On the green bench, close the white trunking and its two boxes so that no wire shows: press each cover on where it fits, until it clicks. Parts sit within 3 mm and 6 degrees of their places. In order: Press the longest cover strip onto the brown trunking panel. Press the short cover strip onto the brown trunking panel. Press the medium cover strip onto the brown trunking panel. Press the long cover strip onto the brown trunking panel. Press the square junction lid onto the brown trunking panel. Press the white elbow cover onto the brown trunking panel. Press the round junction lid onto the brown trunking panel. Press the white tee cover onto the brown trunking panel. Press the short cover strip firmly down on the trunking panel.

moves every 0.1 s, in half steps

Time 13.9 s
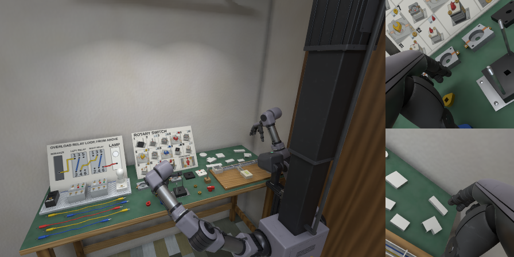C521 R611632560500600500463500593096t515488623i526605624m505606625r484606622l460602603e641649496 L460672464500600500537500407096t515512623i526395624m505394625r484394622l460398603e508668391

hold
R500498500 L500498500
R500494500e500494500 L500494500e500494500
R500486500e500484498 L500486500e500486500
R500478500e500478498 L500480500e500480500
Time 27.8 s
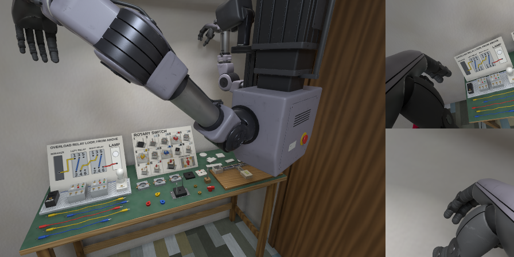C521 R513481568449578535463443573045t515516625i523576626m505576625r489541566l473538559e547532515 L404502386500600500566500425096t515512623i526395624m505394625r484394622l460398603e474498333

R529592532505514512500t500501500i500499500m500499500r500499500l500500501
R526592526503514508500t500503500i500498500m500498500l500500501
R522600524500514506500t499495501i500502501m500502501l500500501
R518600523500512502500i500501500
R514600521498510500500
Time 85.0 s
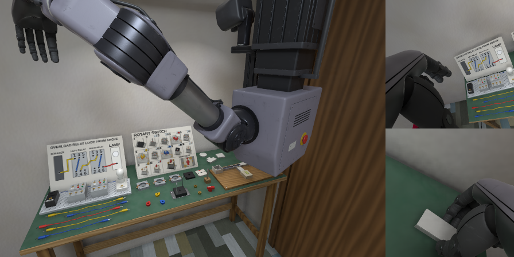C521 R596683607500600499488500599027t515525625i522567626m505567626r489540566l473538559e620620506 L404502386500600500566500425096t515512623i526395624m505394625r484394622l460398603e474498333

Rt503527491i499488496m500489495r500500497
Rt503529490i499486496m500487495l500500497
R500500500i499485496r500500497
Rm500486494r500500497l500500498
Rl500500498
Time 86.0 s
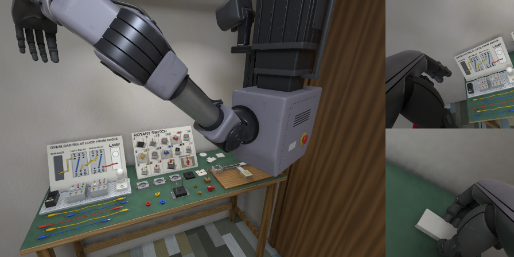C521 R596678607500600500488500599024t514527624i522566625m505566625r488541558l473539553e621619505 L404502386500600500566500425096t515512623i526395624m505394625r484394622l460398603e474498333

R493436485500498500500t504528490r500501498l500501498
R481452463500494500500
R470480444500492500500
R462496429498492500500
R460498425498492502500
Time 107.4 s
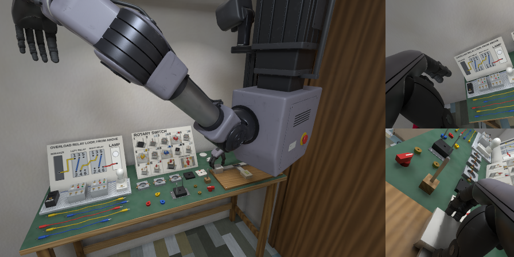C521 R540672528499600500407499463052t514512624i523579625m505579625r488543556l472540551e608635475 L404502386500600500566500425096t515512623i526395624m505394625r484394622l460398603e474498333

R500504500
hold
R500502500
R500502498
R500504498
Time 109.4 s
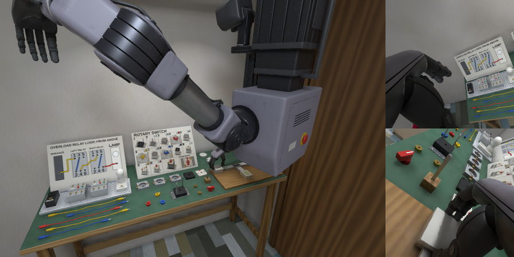C521 R540674528499600500407499463052t514512624i523579625m505579625r488543556l472540551e608635475 L404502386500600500566500425096t515512623i526395624m505394625r484394622l460398603e474498333

R500504500
R500506500
R500508500
hold
R502508500
R502510500
hold
R502512500
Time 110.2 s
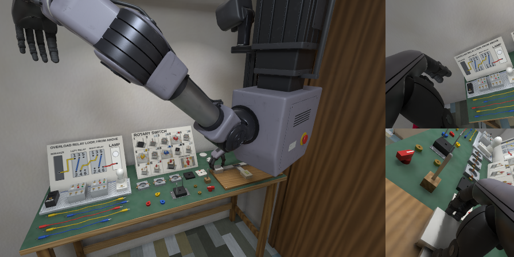C521 R540674528499600500407499463052t515512624i523579625m505579625r488543556l472540551e608635475 L404502386500600500566500425096t515512623i526395624m505394625r484394622l460398603e474498333

hold
R500500500
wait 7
R502500500
hold
R500500500
R500498500
R500496500
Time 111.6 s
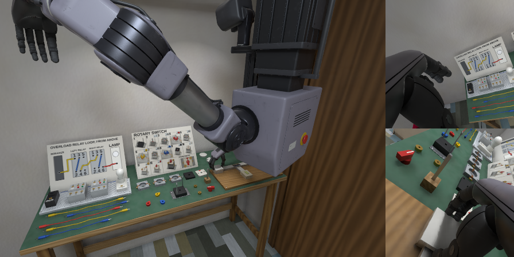C521 R540674528499600500407499463052t514512624i523579625m505579625r488543556l472540551e608635475 L404502386500600500566500425096t515512623i526395624m505394625r484394622l460398603e474498333

hold
R500500500
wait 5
Rt503522496i499489499m500489497
Rt501506500i500497500m500497500
Rt500499500i500501500m500501500
hold
Ri500501500m500501500
Rt500499500i500501500m500501500
Rt500497500i500503500m500503500
Rt500494500i501507500m500507500r500499503l500499503
Rr500498506l501498505
Rt501497500r500497507l501498506
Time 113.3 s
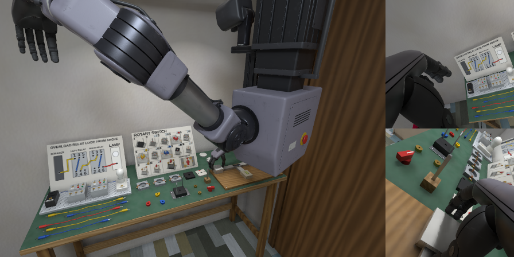C521 R540673527499600500407499463067t514505625i524587625m505587626r488542559l473539553e608635475 L404502386500600500566500425096t515512623i526395624m505394625r484394622l460398603e474498333

Rt501500500r500498506l500499505
Rr500499504l500499504
Rr500500503
hold
hold
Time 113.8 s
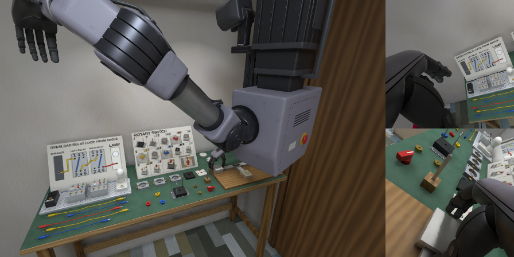C521 R540673527499600500407499463068t515505624i524588625m505588626r489540566l473537559e608635475 L404502386500600500566500425096t515512623i526395624m505394625r484394622l460398603e474498333

R500482500t500502500i500498500m500498500
R506466504t500505500i499494500m500494500
R524468520500506500500t500509500i499491500m500491500
R543482539500512500500t500510500i500495500m500495500
R556492548500514500500t500504500i500495500m500495500
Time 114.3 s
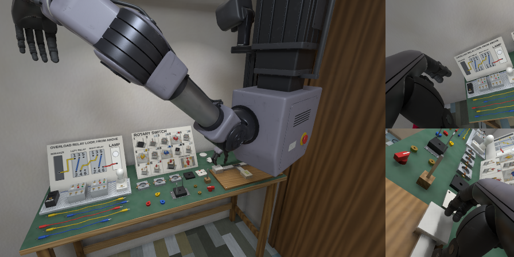C521 R547667533499600500405499468052t515514625i524581625m505581626r489540566l473537559e615634480 L404502386500600500566500425096t515512623i526395624m505394625r484394622l460398603e474498333

R562500549500514500500t500503500i500497500m500497500
R566504553500514500500t500502500m500497499
R566502555500514500500t500512498i500494499m500494498r500500498l500501499
R563500557500514500500t500501500i500499500m500499500r500500501l500500501
R563502557500516500500r500500501l500500501
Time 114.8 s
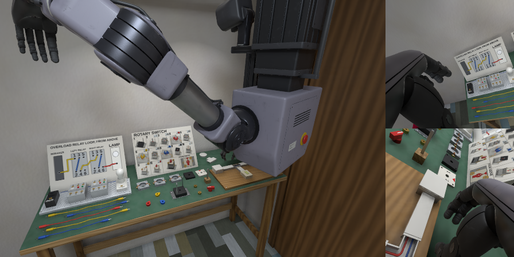C521 R564668548500600500402500481041t515520624i523576625m505576625r489540566l473538559e636624491 L404502386500600500566500425096t515512623i526395624m505394625r484394622l460398603e474498333

R567500557500516500500r500500501
R569498557500514500500
R564498555500514500500
R560498554500516500500
R562500551500516500500
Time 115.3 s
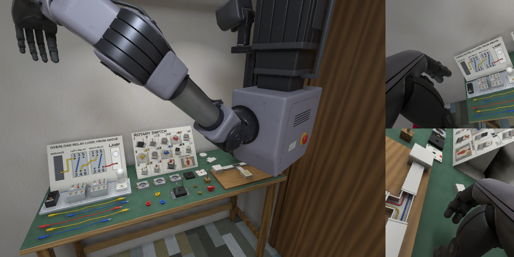C521 R581667562500600500400500495046t515516625i523577625m505577625r489540566l473537560e650611500 L404502386500600500566500425096t515512623i526395624m505394625r484394622l460398603e474498333

R566498553500514500500
R566498553500514500500
R564500555502514500500
R564502555502514500500
R560508554500514498500
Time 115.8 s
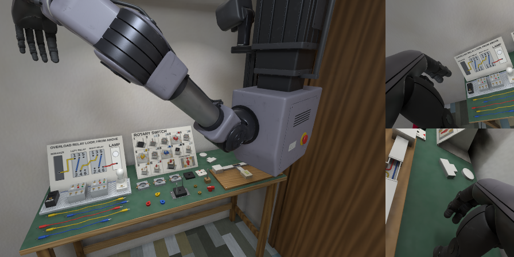C521 R599668577500600500400500508046t515516625i523577625m505577625r489540566l473537560e655601506 L404502386500600500566500425096t515512623i526395624m505394625r484394622l460398603e474498333

R550524544500512498500
R534540531500510500500
R517546517
R504540506
R500526502
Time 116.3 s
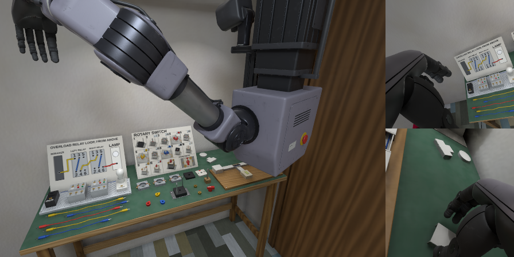C521 R605677583499600499401499514046t515516625i523577625m505577625r489540566l473537560e648605508 L404502386500600500566500425096t515512623i526395624m505394625r484394622l460398603e474498333

R500510500
hold
hold
hold
R498504500
R498506498
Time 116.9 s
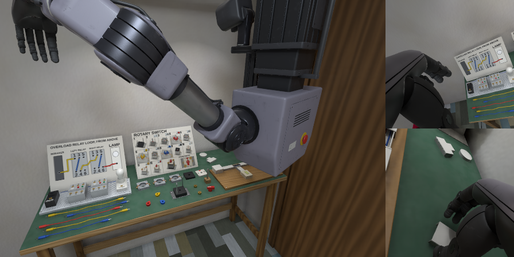C521 R605678583500600500401500514046t515516625i523577625m505577625r489540566l473537560e647606508 L404502386500600500566500425096t515512623i526395624m505394625r484394622l460398603e474497333

R498508498
R500510498
R498510498
R498508498
R500506500
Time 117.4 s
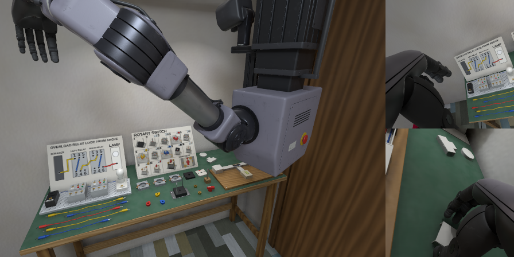C521 R605680582500600500401500514046t515516625i523577625m505577625r489540566l473537560e646607507 L404502386500600500566500425096t515512623i526395624m505394625r484394622l460398603e474498333

R500506500
R500506500
R500504500
R500504500
hold
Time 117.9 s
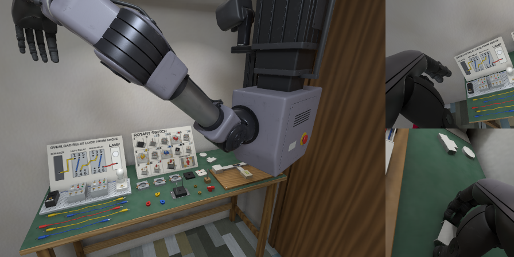C521 R605682582500600500401500514046t515516625i523577625m505577625r489540566l473537560e645608507 L404502386500600500566500425096t515512623i526395624m505394625r484394622l460398603e474498333

R500502500
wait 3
Rt500505500i500497500m500496500
Rt500506500i500495500m500495500
Rt500506500m500495500
Rt500505500i500495500m500495500
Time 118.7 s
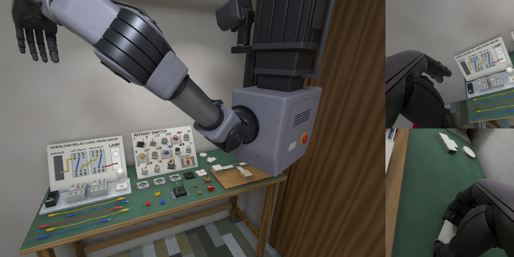C521 R605682582500600500401500514037t515521625i523573625m505573625r489540566l473537560e644608508 L404502386500600500566500425096t515512623i526395624m505394625r484394622l460398603e474498333

Rt500504500i500495500m500495500
Rt500504500i500495500m500495500
Rt500505499i500498500m500498499
Rt501516496i500494498m500494497r500500498l500500498
Rt502526492i499489497m500489496r500500497
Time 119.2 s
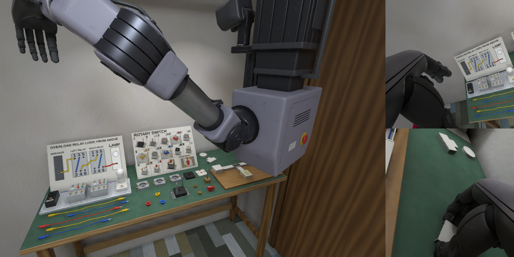C521 R605682582500600500401500514031t515524625i523570625m505570625r489540566l473537560e644608508 L404502386500600500566500425096t515512623i526395624m505394625r484394622l460398603e474498333

Rt503529490i499487496m500487495l500500497
Ri499485496m500485495r500500497
Rr500500497l500500498
Rl500500498
Rr500500497l500500498
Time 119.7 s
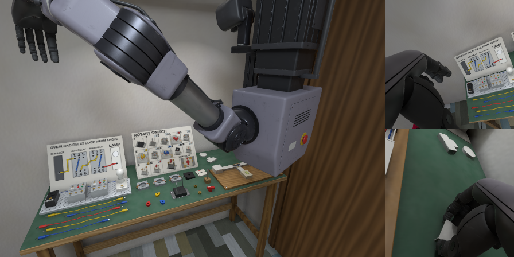C521 R605682582500600500401500514029t515525624i523570625m505569625r489540561l473537555e644608508 L404502386500600500566500425096t515512623i526395624m505394625r484394622l460398603e474498333

hold
R500492500r500501497l500501498
R500480500
R500466500
R500454498500504500500r500501498l500501498
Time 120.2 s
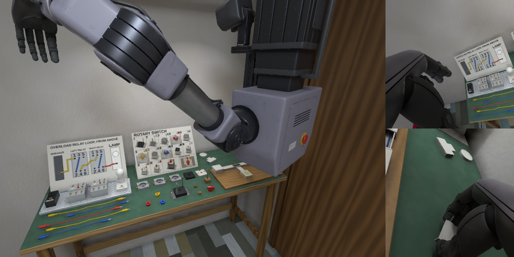C521 R605677582500600500401500514029t515525624i523570625m505569625r488541557l473538553e647606507 L404502386500600500566500425096t515512623i526395624m505394625r484394622l460398603e474498333

R503456490500512500500
R506472479500522500500
R508488471500530500500
R506498471500532500500r500501500l500501499
R506502473500532500500
